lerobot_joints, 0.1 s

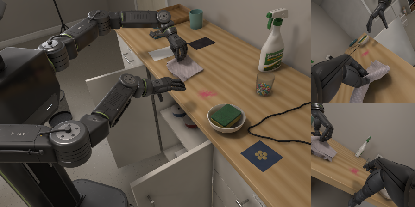R joints 82 -13 -96 79 -159 51 -95, 481 313 953, 26 40 -88, 72 52 45, 81, tips 13 -10 103, 18 89 104, 3 90 105, -11 90 102, -24 88 86. L joints 84 92 -93 68 143 -65 -80, 433 574 941, 17 -14 -98, -76 62 -22, 0, tips 12 -28 105, 19 -40 105, 4 -42 105, -10 -38 102, -24 -40 92. Torso joints 679. Camera 773 -417 1562, -35 69 -64, 93 35 -13
{"right_j1.pos": 81.5, "right_j2.pos": -13.3, "right_j3.pos": -95.6, "right_j4.pos": 79.3, "right_j5.pos": -158.9, "right_j6.pos": 50.8, "right_j7.pos": -95.0, "right_grip.pos": 100, "right_thumb_x.pos": 12.5, "right_thumb_y.pos": -10.5, "right_thumb_z.pos": 103.3, "right_index_x.pos": 17.7, "right_index_y.pos": 89.1, "right_index_z.pos": 104.2, "right_middle_x.pos": 3.3, "right_middle_y.pos": 89.7, "right_middle_z.pos": 105.3, "right_ring_x.pos": -10.5, "right_ring_y.pos": 90.0, "right_ring_z.pos": 102.2, "right_little_x.pos": -23.7, "right_little_y.pos": 87.9, "right_little_z.pos": 85.7, "left_j1.pos": 83.7, "left_j2.pos": 92.3, "left_j3.pos": -93.0, "left_j4.pos": 67.7, "left_j5.pos": 143.2, "left_j6.pos": -64.8, "left_j7.pos": -79.5, "left_grip.pos": 0, "left_thumb_x.pos": 12.4, "left_thumb_y.pos": -28.3, "left_thumb_z.pos": 105.3, "left_index_x.pos": 18.6, "left_index_y.pos": -40.4, "left_index_z.pos": 105.0, "left_middle_x.pos": 3.8, "left_middle_y.pos": -41.7, "left_middle_z.pos": 105.2, "left_ring_x.pos": -10.2, "left_ring_y.pos": -38.0, "left_ring_z.pos": 102.0, "left_little_x.pos": -23.6, "left_little_y.pos": -40.2, "left_little_z.pos": 91.9, "t1.pos": 678.9}

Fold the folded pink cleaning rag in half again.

{"right_j1.pos": 81.5, "right_j2.pos": -13.3, "right_j3.pos": -95.5, "right_j4.pos": 79.3, "right_j5.pos": -158.8, "right_j6.pos": 50.8, "right_j7.pos": -95.0, "right_grip.pos": 100, "right_thumb_x.pos": 12.5, "right_thumb_y.pos": -10.3, "right_thumb_z.pos": 103.3, "right_index_x.pos": 17.8, "right_index_y.pos": 89.0, "right_index_z.pos": 104.3, "right_middle_x.pos": 3.3, "right_middle_y.pos": 89.6, "right_middle_z.pos": 105.3, "right_ring_x.pos": -10.6, "right_ring_y.pos": 89.9, "right_ring_z.pos": 102.2, "right_little_x.pos": -23.7, "right_little_y.pos": 87.8, "right_little_z.pos": 85.8, "left_j1.pos": 80.6, "left_j2.pos": 94.6, "left_j3.pos": -97.0, "left_j4.pos": 64.6, "left_j5.pos": 152.8, "left_j6.pos": -65.3, "left_j7.pos": -90.1, "left_grip.pos": 0, "left_thumb_x.pos": 13.7, "left_thumb_y.pos": -46.6, "left_thumb_z.pos": 98.8, "left_index_x.pos": 16.8, "left_index_y.pos": -31.8, "left_index_z.pos": 101.4, "left_middle_x.pos": 4.1, "left_middle_y.pos": -37.0, "left_middle_z.pos": 102.7, "left_ring_x.pos": -10.2, "left_ring_y.pos": -37.9, "left_ring_z.pos": 101.9, "left_little_x.pos": -23.6, "left_little_y.pos": -40.2, "left_little_z.pos": 91.9, "t1.pos": 679.0}
